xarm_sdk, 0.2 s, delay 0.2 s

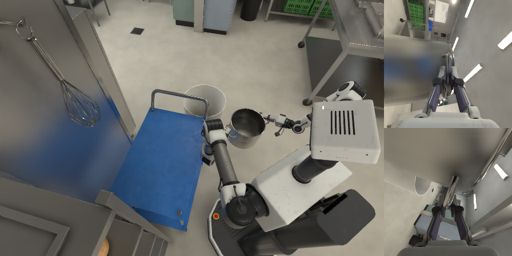R 471 -357 904, 87 46 -19, 2 35 94, 9. L 494 -78 912, 35 -90 27, 1 29 96, 8. Camera 48 459 1937, 47 -28 -83, -51 -86 0
right.set_servo_cartesian([470.6, -356.5, 904.0, 101.3, 16.9, 121.0])
right.set_gripper_position(82)
left.set_servo_cartesian([494.2, -78.3, 911.7, 74.4, 6.4, 19.4])
left.set_gripper_position(75)

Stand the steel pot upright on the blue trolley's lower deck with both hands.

right.set_servo_cartesian([427.9, -376.9, 815.5, 102.0, 16.7, 122.6])
right.set_gripper_position(0)
left.set_servo_cartesian([443.6, -100.4, 822.8, 75.0, 6.8, 20.5])
left.set_gripper_position(6)
